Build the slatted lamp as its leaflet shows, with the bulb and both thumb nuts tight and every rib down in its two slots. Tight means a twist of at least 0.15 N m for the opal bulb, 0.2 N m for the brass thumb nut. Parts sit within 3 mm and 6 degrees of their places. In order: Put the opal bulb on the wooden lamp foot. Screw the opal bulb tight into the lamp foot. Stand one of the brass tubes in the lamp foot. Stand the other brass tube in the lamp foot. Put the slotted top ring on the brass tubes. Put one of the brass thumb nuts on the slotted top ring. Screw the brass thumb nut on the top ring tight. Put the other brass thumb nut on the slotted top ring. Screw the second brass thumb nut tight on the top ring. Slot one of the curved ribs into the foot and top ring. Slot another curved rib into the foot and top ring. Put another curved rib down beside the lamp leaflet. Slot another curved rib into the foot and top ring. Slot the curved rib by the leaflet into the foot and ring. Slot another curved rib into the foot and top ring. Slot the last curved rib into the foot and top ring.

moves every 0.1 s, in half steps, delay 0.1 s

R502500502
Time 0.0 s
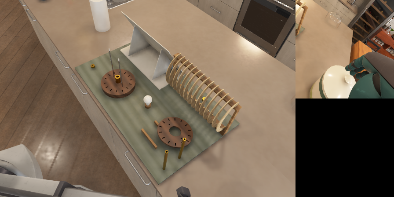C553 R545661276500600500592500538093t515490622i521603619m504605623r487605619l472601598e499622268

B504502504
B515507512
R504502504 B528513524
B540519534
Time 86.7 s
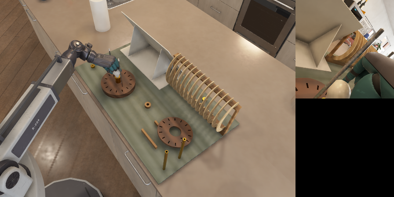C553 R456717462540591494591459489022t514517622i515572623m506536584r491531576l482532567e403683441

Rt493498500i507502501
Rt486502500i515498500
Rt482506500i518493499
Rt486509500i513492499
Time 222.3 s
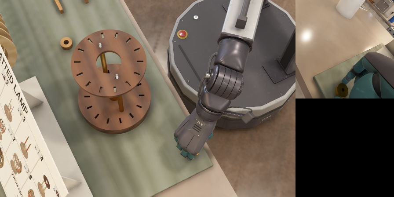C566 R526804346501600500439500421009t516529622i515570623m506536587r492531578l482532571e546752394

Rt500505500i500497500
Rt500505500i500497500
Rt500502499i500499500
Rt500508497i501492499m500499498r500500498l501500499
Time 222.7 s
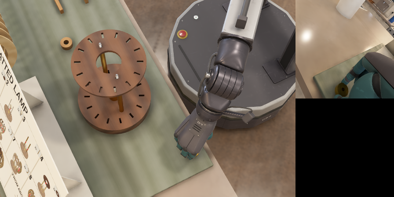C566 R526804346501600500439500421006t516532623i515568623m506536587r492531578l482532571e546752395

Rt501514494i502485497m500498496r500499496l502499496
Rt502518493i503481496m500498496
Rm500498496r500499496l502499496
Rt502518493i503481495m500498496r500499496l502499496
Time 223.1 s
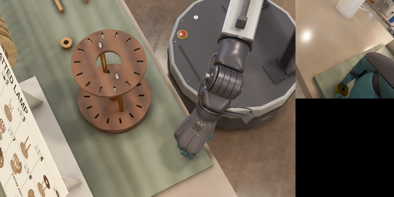C566 R526804346501600500439500421002t516533622i516566623m506534582r492530574l483531566e546752394

Rm501499496r500499496l501499496
Rm501499496r500499496l501499496
Rt502519493m500499496r500499496l501500497
R496496501m500499496r500499496l501500497
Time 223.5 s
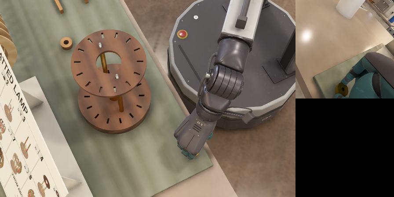C566 R526804346501600500439500421001t516533622i516566623m507533578r492529571l484530561e546752394

R496490501m500499496r500499496
R498480502m500499496r500499496
R498468502m500500496r500500496l500501499
R498454502
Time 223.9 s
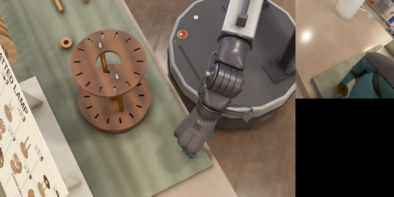C566 R526800346500600500439500421001t515533622i516566623m507532573r492528567l484530559e546749395

R498440502
R496428503m500500498r500500497l500501499
R494420503500502500500
R488412504
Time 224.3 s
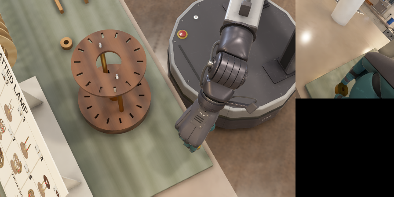C566 R525786346500600500439500421001t515533622i516566623m507532571r492528565l483531557e546737395

R484406504502504500500
R481406505
R478408503500502500500
R478410503500502500500
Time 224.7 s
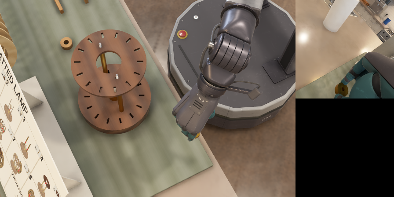C566 R522766347500600500437500422001t515533622i516566623m507532570r492528564l483531556e544721395

R476416504500504500500
R475426506
R473440508500502500500
R469452511500502500500t503519493i501482496r499500498
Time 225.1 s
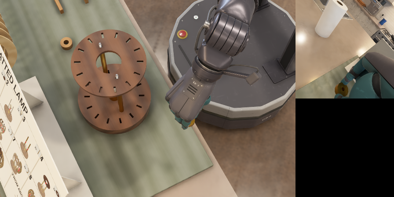C566 R518750348500600500436500423001t515533622i516566623m507532570r492528564l483531556e540707395

R462462516500504500500
R451468522500504500500
R440474529500504500500
R427476537500504500500
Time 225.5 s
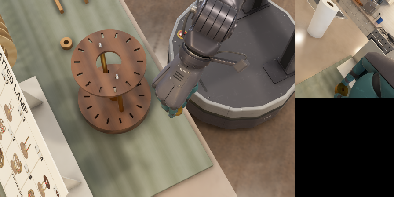C566 R506743353500600500433500426001t517533622i515566623m507532570r492528564l483531556e533701398

R420478545500504500500
R416482547
R416488547500504500500
R422494546
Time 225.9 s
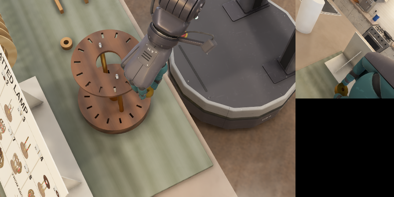C566 R490740363501600500431500427001t517533622i515565623m507532570r492528564l483531556e519698406

R432498545
R445504539
R458508531
R469508523
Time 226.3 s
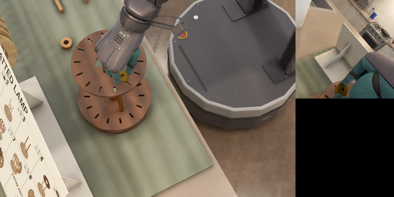C566 R480741370501600500431500427001t517533622i515565623m507532570r492528564l483531556e509699412

R478506517
R488504512t501519493
hold
hold
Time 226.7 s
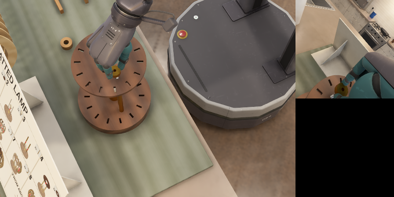C566 R478741372500600500431500427001t517532622i515565623m507532570r492528564l483531556e507700414

hold
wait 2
R496502503t500519493
R498504502500500498500
R500508502499500496500
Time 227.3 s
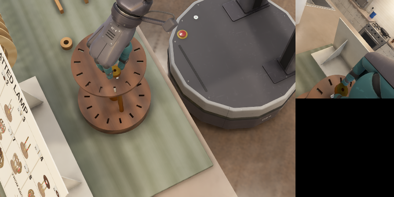C566 R478742372501600500431500427001t516532622i515565623m507532570r492528564l483531556e507700414

R500510502499500494500
R498510502499500494500
R499506504
R498502502500500498500
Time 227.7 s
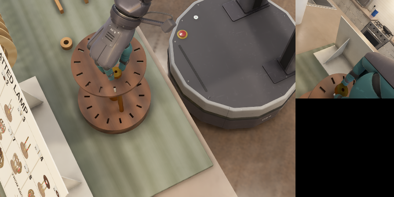C566 R478744373504600499431502427001t516532622i515565623m507532570r492528564l483531556e506702415

R498500502
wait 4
R498500500
hold
R498502500
R498502500
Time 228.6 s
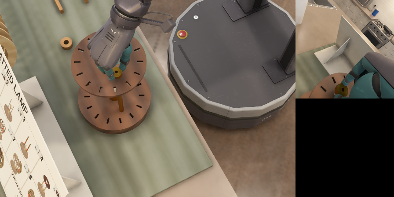C566 R478744373505600499431503427001t516532622i515565623m507532570r492528564l483531556e506702415

R498504500
R498504500
R498504502
R498504502
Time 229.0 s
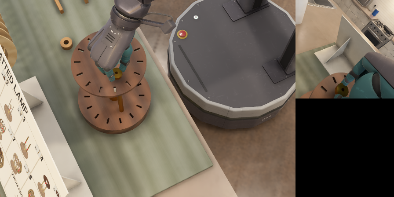C566 R478745372505600499431503427001t515532622i515565623m507532570r492528564l483531556e506702415

R498504502
R498504502
hold
hold
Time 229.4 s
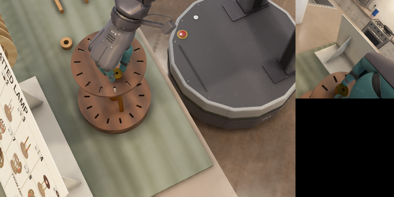C566 R478746373504600499431503427001t515532622i515565623m507532570r492528564l483531556e507703415

hold
hold
R496500501
R496502501
R496504501
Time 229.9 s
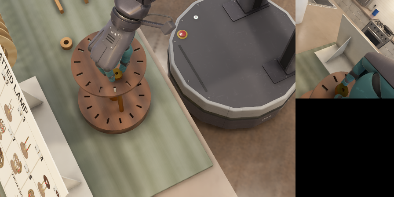C566 R478746373505600499431503427001t515532622i515565623m507532570r492528564l483531556e506703415

R498504500
R498504500
R498504500
R496504501
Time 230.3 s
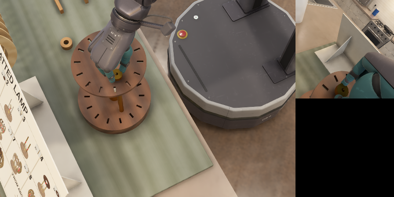C566 R478747373505600499431503427002t515532623i515565623m507532570r492528564l483531556e506704415

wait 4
Rt503520492
hold
hold
hold
R498502502
hold
hold
hold
Rt501504498i501496499m500500502r500500502l500500501
Rt500496500i500504501m500501503r500500503l500500503
Rt498496500i501504501m500501504r500500504l500500504
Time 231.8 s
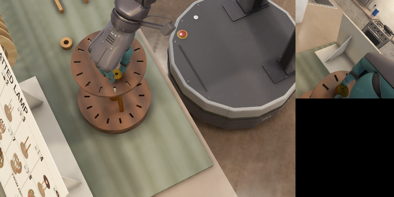C566 R478747373504600499431503427005t515530622i515567623m507533572r492528566l483531558e506704415

Rt493498500i506502501m500501504r500501504
Rt488502500i511498500m500501504r500501503l500500503
Rt486506500i513494499r500501503
Rt491507500i509493499m500500503l500501502
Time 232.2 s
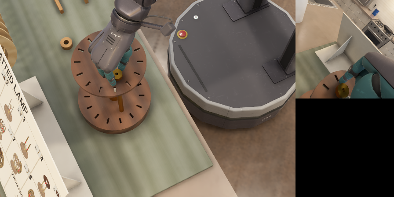C566 R478747373505600499431503427004t504530622i526566623m507534576r492529570l482531561e506705415

Rt498509500i502492499r500500502l500501502
Rt506510499i497490498m500500502
Rt509512498i494489497r500500502
Rt509509499i495493498l500500501
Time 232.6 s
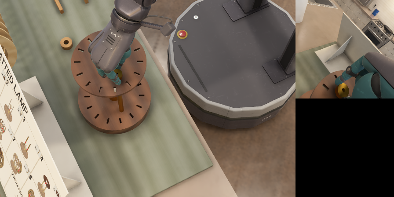C566 R478747373505600499431503427000t502535623i528559622m507534578r492529572l482532563e506704415

Rt509508499m499500502
Rt510508498i496494498
Rt510508497i495493498
Rt510508497i494493498l500500501
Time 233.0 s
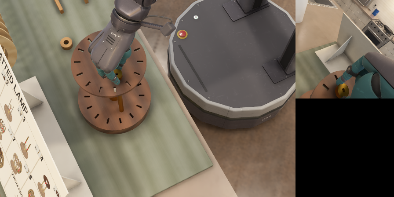C566 R478747373505600499431503427000t506533623i524562623m506534579r492529573l482532563e506704415

Rt511509497i494492498
Rt511510497i495491498
Rt510511496i496490497
Rr500501501
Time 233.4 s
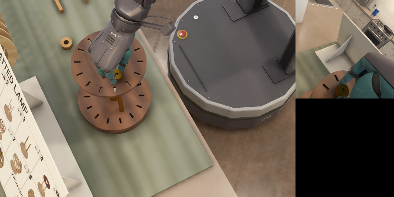C566 R478747373504600499431503427003t512531623i518565623m506534580r492529573l482532564e506704415

Rt502500499i497500500
Rt501497499i499503500m500500501
Rt500496499i500504500
Rt496498500i504502501
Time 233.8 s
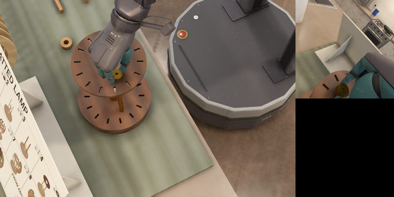C566 R478747373505600499431503427008t514528622i516568623m506534580r492530574l482532564e506704415

Rt490501500i509499500
Rt487505500i513495500
Rt488507500i512493499
Rt495508500i505492499
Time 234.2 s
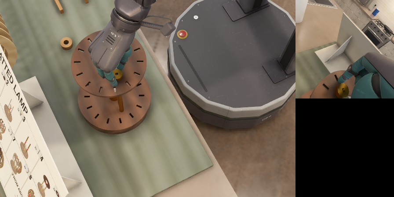C566 R478747373505600499431503427003t502531623i529565623m506534581r492530574l482532564e506704415

Rt503510499i498491498
Rt508512498i494489497
Rt510510499
Rt509508499i496493498
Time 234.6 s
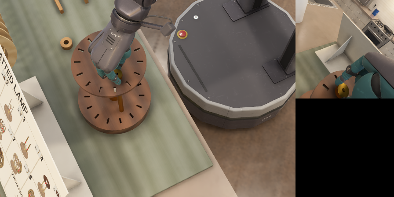C566 R478748373505600499431503427000t502535623i528559622m506535581r492530574l482532564e506705415

Ri495494498
Rt509508498i494494499
Rt511508497i494493498
R496500503t511509497i494492498
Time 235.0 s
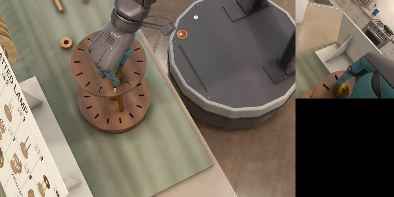C566 R478747373505600499431503427000t505534623i524562623m506535581r492530574l482532564e506704415

Rt511509496i494491497
Rt510510496
Rt509511496i497489497
Rt503501500i497500500
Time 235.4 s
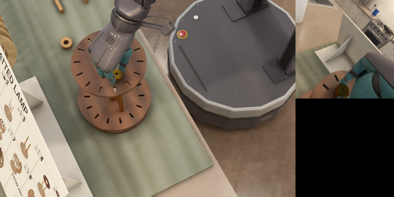C566 R478748373504600499431503427004t513531623i517565623m506534581r492530574l482532564e506705415

Rt502498499i498502500
Rt501496499i499504500
Rt498497499i502502500
Rt492499500i507500501
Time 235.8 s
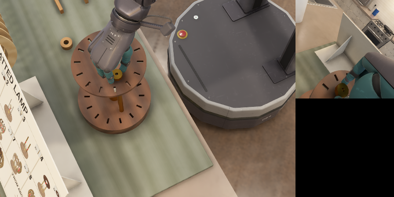C566 R478747373505600499431503427009t514528622i516569623m506534581r492530574l482532564e506705415

Rt487504500i512496500
Rt487507500i513494499
Rt492508500i508493499
Rt500509500i501492499
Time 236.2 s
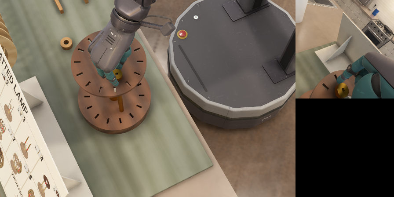C566 R478747373505600499431503427001t500533622i530563623m506534581r492530574l482532564e506704415

Rt507511499i496490498
Rt509513498i494489497
Rt509509499i495492498
hold
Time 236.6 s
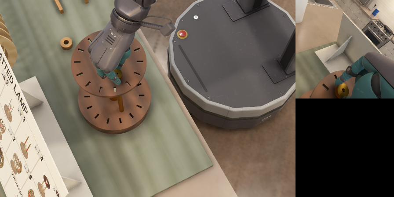C566 R478748373505600499431503427000t503535623i527559622m506535581r492530574l482532564e506704415

Rt509508498i495493498
Rt510508497i494493498
Rt511508497i494493498
Rt511509497i494492498
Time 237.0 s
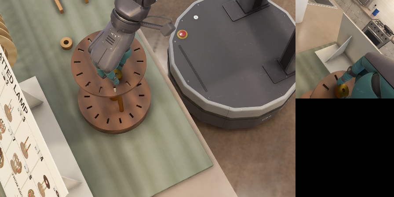C566 R478747373505600499431503427001t506533623i523563623m506535581r492530574l482532564e506704415

Rt511510496i495491497
Rt510511496i496490497
hold
Rt503500499i498502500
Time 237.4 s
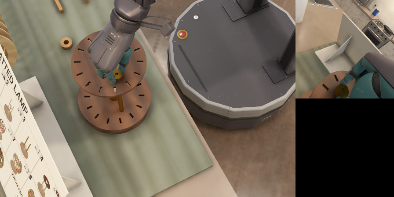C566 R478748373504600499431503427004t513530623i517564623m506534581r492530574l482532564e506705415

Rt502497499i499505500
Rt500497499
Rt495498500i505502501
Rt489502500i510498501
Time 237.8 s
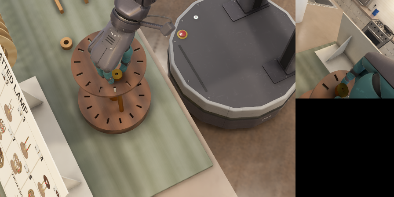C566 R478747373505600499431503427009t512527622i518569623m506534581r492530574l482532564e506705415

Rt486506500i513494500
Rt489508500i510492499
Rt497509500i504492499
Rt504510499i497491498
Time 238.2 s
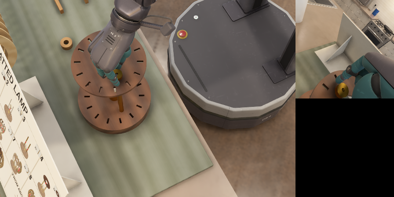C566 R478747373505600499431503427000t500533623i530561623m506535581r492530574l482532564e506704415

Rt508512498i494489497
Rt510509499i495492498
Ri496493498
Rt509508498i495493498
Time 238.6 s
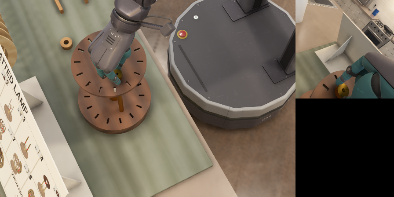C566 R478747373505600499431503427000t503535623i527560622m506535581r492530574l482532564e506704415

Rt510508497i495493498
Rt510508497i494493498
Rt511509497i494492498
Rt511510497i494491498
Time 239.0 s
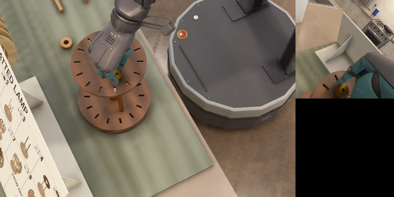C566 R478747373505600499431503427002t508532623i521564623m506534581r492530574l482532564e506705415

Rt510510496i495490497
Rt509511496
Rt504501499i498501500
Rt502498499i499504500
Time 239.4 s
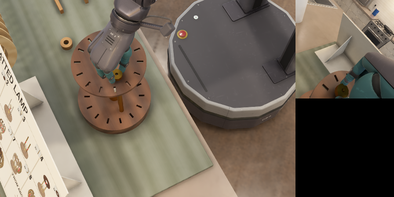C566 R478748373504600499431503427005t514530623i516566623m506534581r492530574l482532564e506705415

Rt501497499i500505500
Rt497498500i503502501
Rt491500500i508499501
Rt486505500i512495500
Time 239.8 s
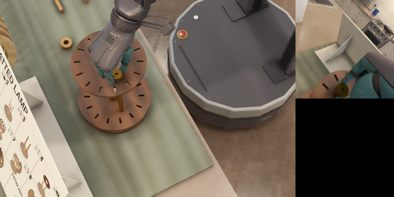C566 R478747373505600499431503427009t511527623i519569623m506534581r492530574l482532564e506705415

Rt487507500i512493499
Rt494508500i507493499
Rt502509499i500492498
Rt508512499i495490498
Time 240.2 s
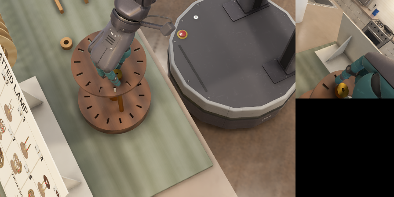C566 R478747373505600499431503427000t500534623i530560622m506535581r492530574l482532564e506705415

Rt509513498i494490497
Rt508508499i495493498
Rt508508498
Rt509508498
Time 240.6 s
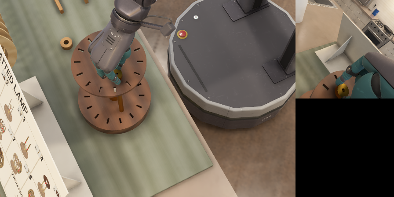C566 R478747373505600499431503427000t503535623i527560622m506535581r492530574l482532564e506704415

Ri496493498
Rt509508498
Ri496492498
Rt509509498i496492498
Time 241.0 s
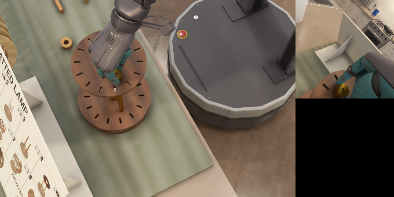C566 R478747373505600499431503427000t505534623i525562623m506535581r492530574l482532564e506705415

Ri496492498
Rt508509497
Rt499499499i500501500
Rt498497499i502503500
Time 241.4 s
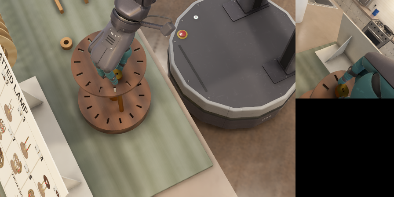C566 R478747373505600499431503427002t507532623i523564623m506534581r492530574l482532564e506705415

Rt497498499
Rt496500500i504500500
Rt495502500i505498500
Rt494504500i505496499
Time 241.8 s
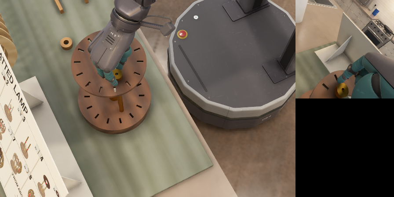C566 R478747373505600499431503427003t501531622i529565623m506534581r492530574l482532564e506705415

Rt497505500i503495499
Rt501507500i499494499
Rt507510499i496491498
Rt509513498i494490498
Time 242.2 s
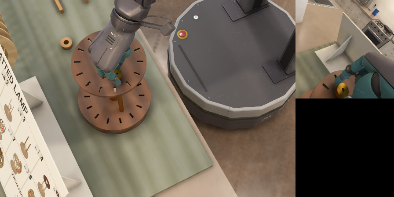C566 R478747373505600499431503427000t501534623i529559622m506535581r492530574l482532564e506705415

Rt510509499i495493498
hold
hold
hold
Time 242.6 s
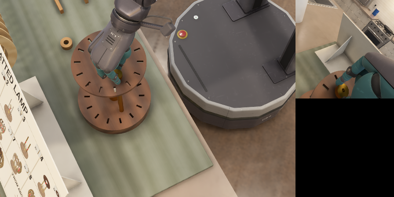C566 R478747373505600499431503427000t503534624i527559622m506535581r492530574l482532564e506704415

hold
hold
Rt508509498
Ri496493498
hold
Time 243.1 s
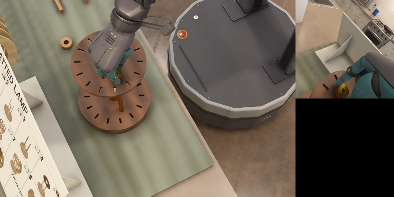C566 R478747373505600499431503427000t504534623i526560622m506535581r492530574l482532564e506704415

Rt505511497i497493498
Rt501505498i501497499
Rt496500499i503502500
Rt497498499i503503500
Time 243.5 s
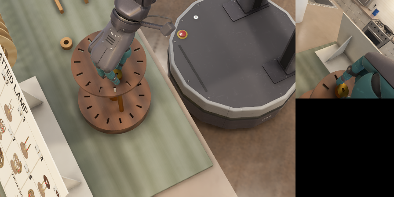C566 R478747373505600499431503427000t503534623i527562622m506535581r492530574l482532564e506705415

Rt501496500i499505500
Rt507495500i493506500
Rt512495500i489505500
Rt501500500i499500500
